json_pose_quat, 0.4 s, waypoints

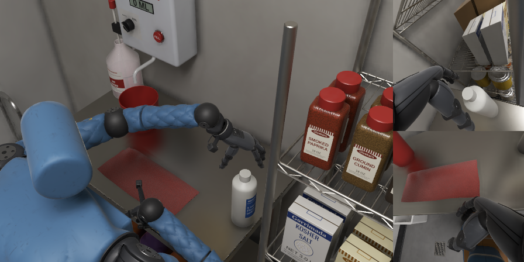R 261 67 976, -36 74 -57, 73 -15 -66, 56, tips 17 11 124, 27 83 125, 6 83 125, -16 83 121. L 532 -184 1172, -1 1 -100, -71 70 1, 96, tips 17 13 122, 29 -106 123, 6 -107 124, -18 -107 121. Camera -200 -662 2116, 55 49 -68, 64 -77 -4
{"right": {"position": [0.261, 0.067, 0.976], "rotation": [0.461, -0.758, -0.459, -0.043], "gripper": 0.056, "thumb": [0.017, 0.011, 0.124], "index": [0.027, 0.083, 0.125], "middle": [0.006, 0.083, 0.125], "ring": [-0.016, 0.083, 0.121]}, "left": {"position": [0.532, -0.184, 1.172], "rotation": [0.001, 0.386, -0.922, -0.007], "gripper": 0.096, "thumb": [0.017, 0.013, 0.122], "index": [0.029, -0.106, 0.123], "middle": [0.006, -0.107, 0.124], "ring": [-0.018, -0.107, 0.121]}}

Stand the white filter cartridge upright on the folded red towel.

{"right": {"rotation": [0.461, -0.759, -0.459, -0.042]}, "left": {"position": [0.535, -0.199, 1.170], "rotation": [0.000, 0.382, -0.924, -0.002], "index": [0.029, -0.106, 0.124]}}
